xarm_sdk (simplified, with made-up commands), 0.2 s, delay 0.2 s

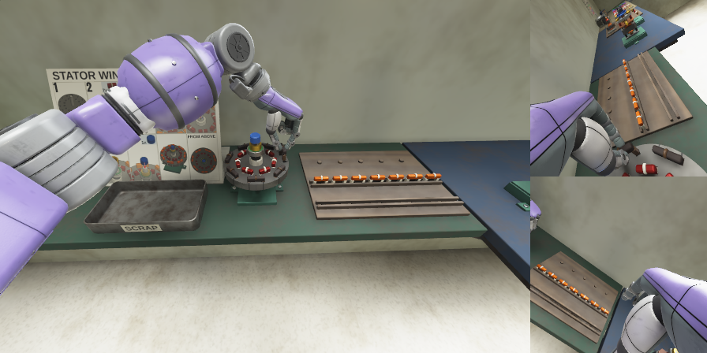R 390 -431 316, 0 0 -100, 100 0 0, 72, tips 15 -12 123, 15 106 124, 6 43 74, -10 40 66. L 611 -64 123, 0 0 -100, -22 98 0, 0, tips 14 -38 124, 16 -58 125, 6 -44 66, -10 -41 58. Base. Head -3 41. Camera 202 -4 384, 75 -3 -66, -4 -100 0
right.set_servo_cartesian([390.4, -430.8, 315.7, 179.9, 0.1, 90.0])
right.set_gripper_position(635)
right.move_thumb(15.1, -12.3, 123.0)
right.move_index(15.4, 105.5, 123.8)
right.move_middle(6.0, 43.4, 74.0)
right.move_ring(-10.1, 39.9, 66.2)
left.set_servo_cartesian([611.5, -63.6, 123.0, 179.9, 0.0, -167.4])
left.set_gripper_position(0)
left.move_thumb(14.5, -37.8, 123.8)
left.move_index(16.0, -58.1, 125.4)
left.move_middle(6.5, -44.4, 66.2)
left.move_ring(-10.0, -41.2, 57.8)
base.move(0.0, 0.0, 0.0)
head.move(-2.5, 41.0)

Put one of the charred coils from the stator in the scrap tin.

right.set_servo_cartesian([390.6, -431.0, 315.4, 180.0, 0.1, 90.0])
right.set_gripper_position(634)
right.move_thumb(14.9, -11.9, 123.1)
right.move_index(15.6, 105.6, 124.2)
right.move_middle(6.0, 43.4, 73.9)
right.move_ring(-10.1, 39.9, 66.1)
left.set_servo_cartesian([604.2, -35.5, 209.1, 180.0, 0.0, -164.3])
left.move_thumb(16.5, -49.6, 119.9)
left.move_index(18.3, -43.3, 120.0)
left.move_middle(6.5, -44.4, 63.3)
left.move_ring(-10.0, -42.1, 56.0)
base.move(0.1, 0.0, 0.0)
